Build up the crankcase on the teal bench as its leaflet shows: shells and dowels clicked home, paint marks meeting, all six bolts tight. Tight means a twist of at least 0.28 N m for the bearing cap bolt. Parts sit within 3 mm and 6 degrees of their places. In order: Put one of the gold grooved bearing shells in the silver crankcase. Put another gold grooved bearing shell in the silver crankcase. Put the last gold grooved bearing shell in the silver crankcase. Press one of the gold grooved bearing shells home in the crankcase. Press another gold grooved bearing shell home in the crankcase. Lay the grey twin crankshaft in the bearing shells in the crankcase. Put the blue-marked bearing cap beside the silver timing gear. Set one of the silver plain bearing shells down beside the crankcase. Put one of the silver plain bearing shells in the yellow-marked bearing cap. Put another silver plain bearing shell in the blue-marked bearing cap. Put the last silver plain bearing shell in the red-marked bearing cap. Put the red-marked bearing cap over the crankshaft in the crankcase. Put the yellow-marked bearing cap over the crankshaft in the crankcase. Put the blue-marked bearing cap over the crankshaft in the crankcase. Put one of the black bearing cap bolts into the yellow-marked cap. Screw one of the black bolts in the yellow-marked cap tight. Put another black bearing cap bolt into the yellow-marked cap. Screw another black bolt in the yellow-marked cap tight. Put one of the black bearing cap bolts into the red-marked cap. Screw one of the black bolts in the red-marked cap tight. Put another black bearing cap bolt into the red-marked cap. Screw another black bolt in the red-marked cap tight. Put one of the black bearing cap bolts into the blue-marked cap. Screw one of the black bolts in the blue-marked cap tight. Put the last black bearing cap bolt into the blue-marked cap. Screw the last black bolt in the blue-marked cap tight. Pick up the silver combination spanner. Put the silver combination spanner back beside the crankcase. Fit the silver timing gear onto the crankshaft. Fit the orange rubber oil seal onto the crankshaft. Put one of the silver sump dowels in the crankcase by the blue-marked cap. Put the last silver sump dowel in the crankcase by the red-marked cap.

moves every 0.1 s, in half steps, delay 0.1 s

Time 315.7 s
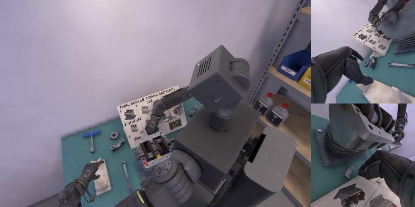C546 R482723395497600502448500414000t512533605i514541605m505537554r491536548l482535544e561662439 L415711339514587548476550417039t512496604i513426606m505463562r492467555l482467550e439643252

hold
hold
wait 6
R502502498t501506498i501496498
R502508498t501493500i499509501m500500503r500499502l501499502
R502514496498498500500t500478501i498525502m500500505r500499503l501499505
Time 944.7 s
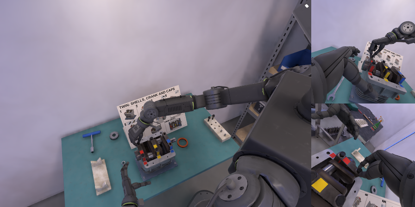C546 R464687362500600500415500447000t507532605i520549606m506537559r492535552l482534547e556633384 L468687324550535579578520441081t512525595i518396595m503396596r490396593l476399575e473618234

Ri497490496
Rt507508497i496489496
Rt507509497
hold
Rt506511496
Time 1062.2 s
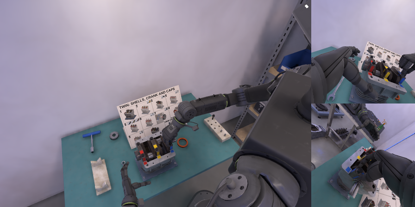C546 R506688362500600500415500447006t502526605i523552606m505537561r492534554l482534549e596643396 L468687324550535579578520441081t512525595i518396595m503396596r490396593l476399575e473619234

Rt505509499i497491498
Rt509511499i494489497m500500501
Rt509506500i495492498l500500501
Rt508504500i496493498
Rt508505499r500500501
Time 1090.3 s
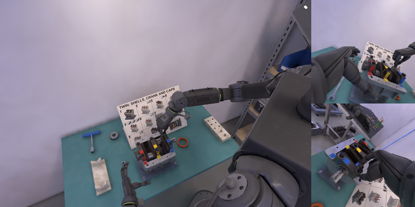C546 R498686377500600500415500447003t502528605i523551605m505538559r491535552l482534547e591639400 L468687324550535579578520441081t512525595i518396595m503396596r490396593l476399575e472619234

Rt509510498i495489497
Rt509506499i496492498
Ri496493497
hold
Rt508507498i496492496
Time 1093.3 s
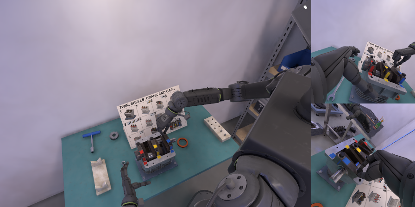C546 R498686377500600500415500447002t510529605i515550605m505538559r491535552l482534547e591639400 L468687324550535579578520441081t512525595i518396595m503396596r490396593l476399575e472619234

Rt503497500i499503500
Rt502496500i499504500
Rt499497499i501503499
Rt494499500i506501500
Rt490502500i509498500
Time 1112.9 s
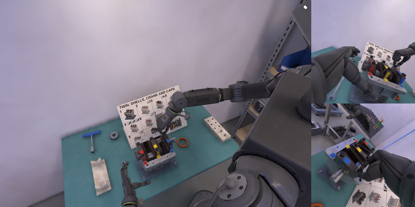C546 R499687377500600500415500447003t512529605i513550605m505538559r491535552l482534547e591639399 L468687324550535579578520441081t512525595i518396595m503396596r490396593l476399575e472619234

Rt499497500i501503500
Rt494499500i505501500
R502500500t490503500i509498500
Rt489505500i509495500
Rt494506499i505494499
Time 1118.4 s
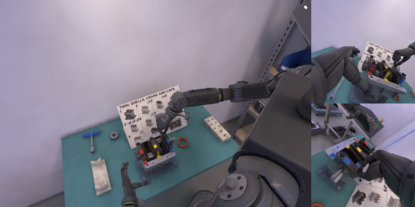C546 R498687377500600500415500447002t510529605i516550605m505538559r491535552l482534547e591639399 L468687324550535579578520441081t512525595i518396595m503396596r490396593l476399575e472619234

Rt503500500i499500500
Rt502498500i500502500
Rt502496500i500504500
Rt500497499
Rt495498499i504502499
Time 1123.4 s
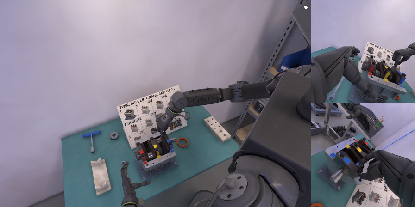C546 R498687377500600500415500447000t503531604i524549604m505538559r491535552l482534547e591639399 L468687324550535579578520441081t512525595i518396595m503396596r490396593l476399575e472619234

Rt508506499i496492497
Ri497493497
Rt508506499i497492497
Rt508507498i496492497
Rt508508497i496491496
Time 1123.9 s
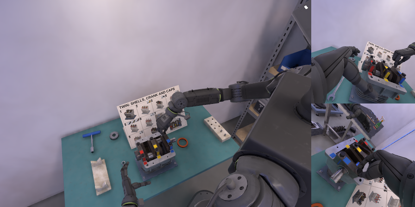C546 R498687377500600500415500447000t506531605i520549605m505538559r491535552l482534547e591639399 L468687324550535579578520441081t512525595i518396595m503396596r490396593l476399575e472619234

Rt508509497
Rt508510496i498490496
hold
hold
Rt502499500i498502500
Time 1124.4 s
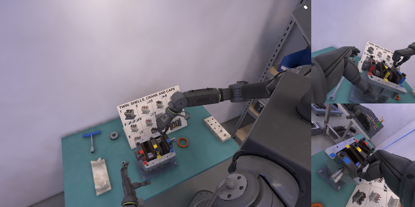C546 R498687377500600500415500447002t511529605i515550605m505538559r491535552l482534547e591639399 L468687324550535579578520441081t512525595i518396595m503396596r490396593l476399575e472619234

Rt502496500i498505500
Rt501496500i499504500
Rt496498500i503502500
Rt491501500i508499500
Rt489504500i510496500
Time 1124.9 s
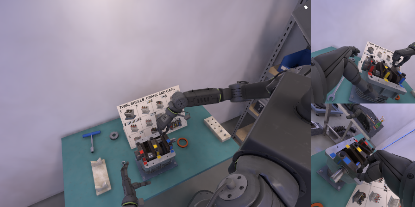C546 R499687377500600500415500447008t512525605i514554605m505538559r491535552l482534547e591639399 L468687324550535579578520441081t512525595i518396595m503396596r490396593l476399575e472619234

Rt493506499i508495499
Rt499507499i502493499
Rt505509499i497491498
Rt508510499i494489497
Rt508506500i495492498
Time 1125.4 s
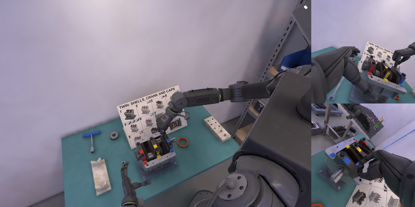C546 R498687377500600500415500447000t504532604i523548605m505538559r491535552l482534547e591639399 L468687324550535579578520441081t512525595i518396595m503396596r490396593l476399575e472619234

Rt508505499
Rt509506499i497492497
Rt509507498i497492496
Ri496491496
Rt508507497
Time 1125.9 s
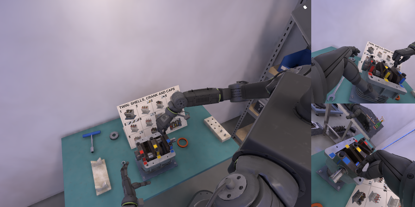C546 R498687378500600500415500447000t507532605i519549606m505538559r491535552l482534547e591639399 L468687324550535579578519441081t512525595i518396595m503396596r490396593l476399575e472619234

Rt508507497i497491496
Rt509508497
hold
Rt505497500i499501500
Rt504494500i499505500
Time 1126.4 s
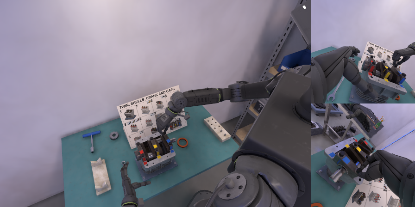C546 R498687378500600500415500447000t509531604i513549605m505538559r491535552l482534547e591639399 L468687324550535579578519441081t512525595i518396595m503396596r490396593l476399575e472619233

Rt504494500i499505500
Rt500497500i502503500
Rt494500500i507500500
Rt490503500i510497500
Rt490505500i509495500
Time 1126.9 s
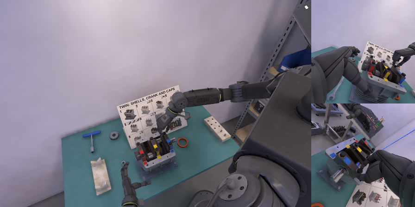C546 R499687377500600500415500447008t511525604i516554605m505538559r491535552l482534547e591639399 L469687324550535579578520441081t512525595i518396595m503396596r490396593l476399575e472619234

Rt496507500i504494500
Rt502509500i498492499
Rt508510499i495490497
Rt509507499i495492497
hold
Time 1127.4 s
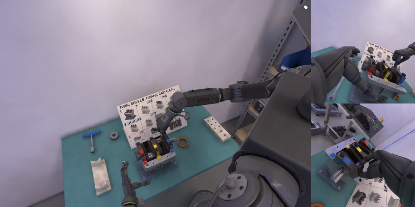C546 R498687377500600500415500447000t504533605i522547605m505538559r491535552l482534547e591639399 L468687324550535579578520441081t512525595i518396595m503396596r490396593l476399575e472619234

Rt508506498
Rt509506498i497493497
Ri496493497
Rt509507497
Rt509509497i496491496
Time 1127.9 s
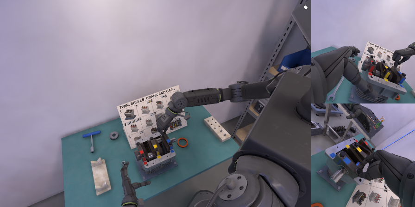C546 R498687377500600500415500447000t506531604i519549605m505538559r491535552l482534547e591639399 L468687324550535579578520441081t512525595i518396595m503396596r490396593l476399575e472619234

Rt509510497
hold
Rt504500500i499500500
Rt503498500i499502500
Rt502496500i499504500
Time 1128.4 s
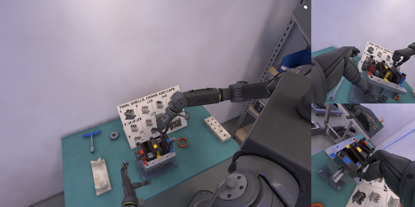C546 R498687377500600500415500447003t512528605i513551605m505538559r491535552l482534547e591639399 L468687324550535579578520441081t512525595i518396595m503396596r490396593l476399575e472619234

Rt500497499i501504499
Rt495499500i505502500
Rt490502500i508499500
Rt489505500i510495500
Rt493506500i506494500
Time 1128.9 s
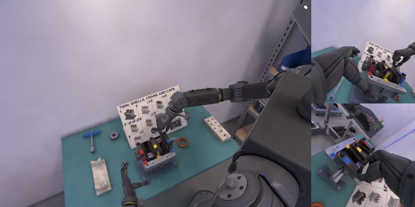C546 R498687377500600500415500447008t508525605i518554605m505538559r491535552l482534547e591639399 L468687324550535579578520441081t512525595i518396595m503396596r490396593l476399575e472619234

Rt500508499i500493499
Rt507510499i496491498
Rt509510498i495489497
Rt508505499i496492497
Rt508505499
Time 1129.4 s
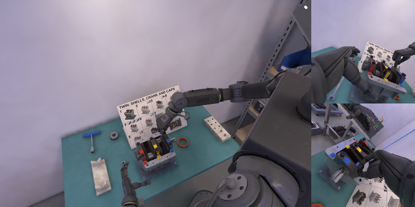C546 R498687377500600500415500447000t505533604i522548605m505538559r491535552l482534547e591639399 L468687324550535579578520441081t512525595i518396595m503396596r490396593l476399575e472619234

Rt508505499i496493497
R504500500t508507498
Rt509507497i496492496
Rt509508497
Ri497491496
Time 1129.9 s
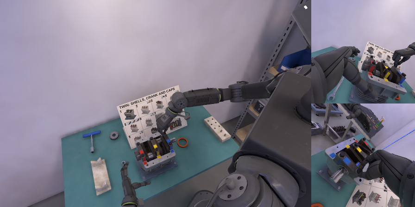C546 R498687377500600500415500447000t507531605i519549605m505538559r491535552l482534547e591639399 L468687324550535579578520441081t512525595i518396595m503396596r490396593l476399575e472619234

Rt508510497
Ri499490497
Rt504499500i499501500
Rt503496500i499504500
Rt502496500i499504500
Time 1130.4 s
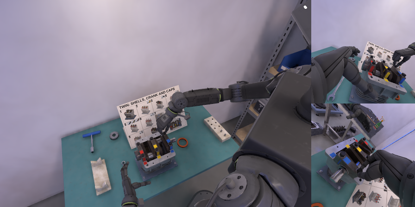C546 R499687377500600500415500447003t512528605i513551605m505538559r491535552l482534547e591639399 L468687324550535579578520441081t512525595i518396595m503396596r490396593l476399575e472619234

Rt497497500i503503500
Rt492500500i507500500
Rt489504500i510496500
Rt490506500i508495500
Rt497507499i503494499
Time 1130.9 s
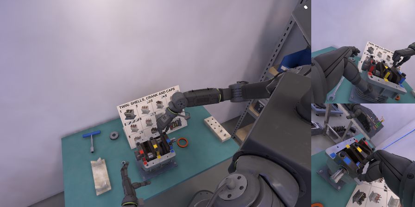C546 R499687377500600500415500447007t506526605i520553605m505538559r491535552l482534547e591639399 L468687324550535579578520441081t512525595i518396595m503396596r490396593l476399575e472619234

Rt504509498i497492498
Rt509510498i495489497
Rt509506499i495492498
hold
Rt509506499
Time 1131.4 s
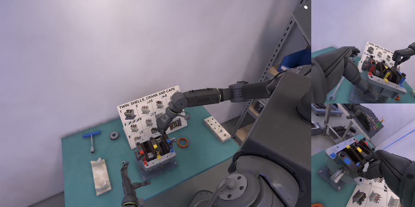C546 R499687377500600500415500447000t504533604i521548605m505538559r491535552l482534547e591639399 L468687324550535579578520441081t512525595i518396595m503396596r490396593l476399575e472619234

Rt508507498i497492497
Rt509508497i497492496
Ri497491496
Rt508509497i497491496
Rt508510496
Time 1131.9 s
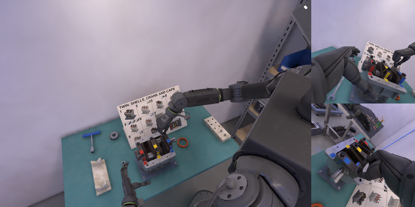C546 R498687377500600500415500447001t508530605i517550605m505538559r491535552l482534547e591639399 L468687324550535579578520441081t512525595i518396595m503396596r490396593l476399575e472619234

hold
Rt503500500i498500500
Rt503497500i499503500
Rt502496500i499504500
Rt499497499i501503499
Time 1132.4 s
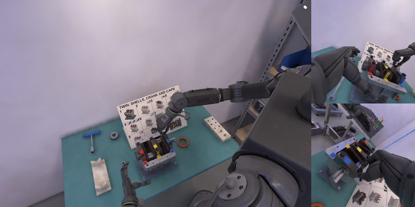C546 R499687377500600500415500447005t512527605i513552605m505538559r491535552l482534547e591639399 L468687324550535579578520441081t512525595i518396595m503396596r490396593l476399575e472619234

Rt494499500i505501500
Rt490502500i509498500
Rt490505500i510495500
R502500500t494507500i505494500
Rt501508500i499493499
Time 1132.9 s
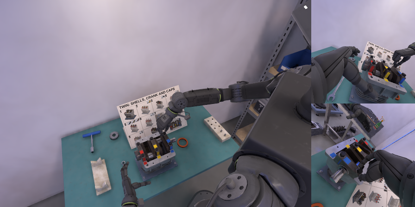C546 R499687377500600500415500447005t504527605i522552605m505538559r491535552l482534547e591639399 L468687324550535579578520441081t512525595i518396595m503396596r490396593l476399575e472619234

Rt507510499i495490498
Rt509510498i495490496
Rt509506499i496492497
hold
Rt509506498i496492497
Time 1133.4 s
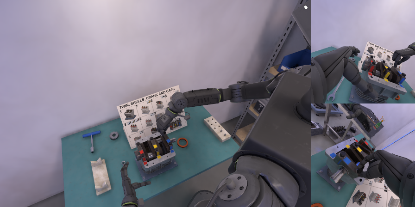C546 R498687377500600500415500447000t504533604i521548605m505538559r491535552l482534547e591639399 L468687324550535579578520441081t512525595i518396595m503396596r490396593l476399575e472619234

Rt509507498
Rt509508497i496491496
hold
Rt508510496i497490496
hold
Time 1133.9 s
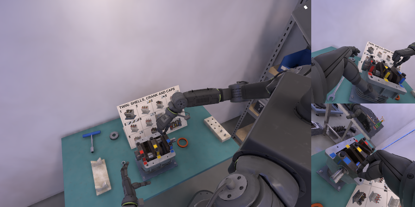C546 R498687377500600500415500447001t509530605i516550605m505538559r491535552l482534547e591639399 L468687324550535579578520441081t512525595i518396595m503396596r490396593l476399575e472619234

hold
Rt502499500i500502500
Rt502496500i500505500
Rt501496500
Rt496498500i503502500
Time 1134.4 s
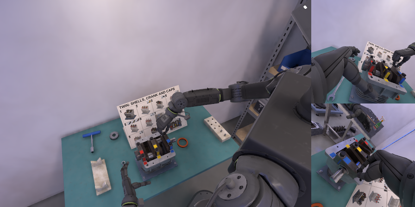C546 R498687377500600500415500447006t513527605i513552605m505538559r491535552l482534547e591639399 L468687324550535579578520441081t512525595i518396595m503396596r490396593l476399575e472619234

Rt491501500i508499500
Rt489504500i510496500
Rt492506499i507494499
Rt499507499i502493499
Rt505509499i497491498
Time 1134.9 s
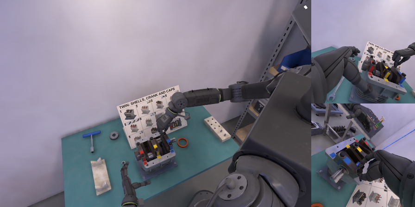C546 R498687377500600500415500447005t504527605i522552605m505538559r491535552l482534547e591639399 L468687324550535579578520441081t512525595i518396595m503396596r490396593l476399575e472619234

Rt508510499i495490497
Rt508506500i495492498
Rt508506499
Rt509506498i497493497
Ri497492496
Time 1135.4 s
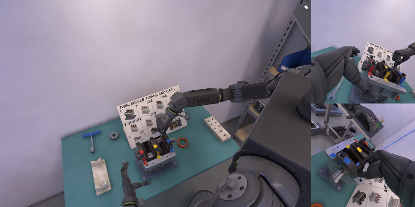C546 R498687377500600500415500447000t505532605i521548605m505538559r491535552l482534547e591639399 L468687324550535579578520441081t512525595i518396595m503396596r490396593l476399575e472619234

Rt508508497i496492496
Rt508509497
Rt508510497i497491497
hold
Rt507511496
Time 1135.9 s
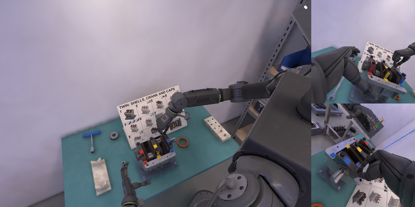C546 R498687377500600500415500447002t509529605i516550605m505538559r491535552l482534547e591639399 L468687324550535579578520441081t512525595i518396595m503396596r490396593l476399575e472619234

Rt503499499i498500499
Rt503496499i498503499
Rt502496500i498504500
Rt498497500i501503500
Rt493500500i506501500
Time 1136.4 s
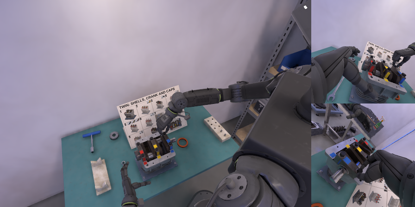C546 R498687377500600500415500447007t514526604i513553605m505538559r491535552l482534547e591639399 L468687324550535579578520441081t512525595i518396595m503396596r490396593l476399575e472619234

Rt489503500i510497500
Rt490505500i510495500
Rt496507500i505494499
Rt503509499i498492498
Rt508511498i495490497
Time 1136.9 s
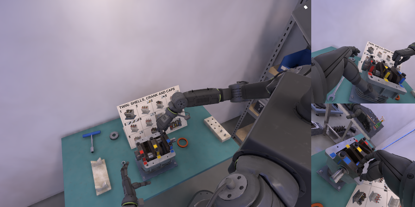C546 R498687377500600500415500447002t502529604i524550605m505538559r491535552l482534547e591639399 L468687324550535579578520441081t512525595i518396595m503396596r490396593l476399575e472619234

Rt510507499i495492498
hold
Ri496492497
hold
Rt508507497i496492496
